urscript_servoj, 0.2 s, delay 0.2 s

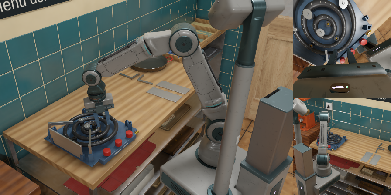R joints -39 20 7 100 -4 65 75, 400 324 125, -4 -8 -100, -47 -88 9, 30. Torso joints 455. Base. Camera -450 825 845, 64 -56 -53, -65 -76 0
servoj([-0.6778, 0.3542, 0.1218, 1.7387, -0.0751, 1.1396, 1.3143])
rq_move(186)
set_torso([0.455])
set_base([0.000, 0.000, 0.0000])

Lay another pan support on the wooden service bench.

servoj([-0.7925, 0.4101, 0.1476, 1.6298, -0.0615, 1.1102, 1.5094])
set_base([0.000, 0.000, 0.0001])
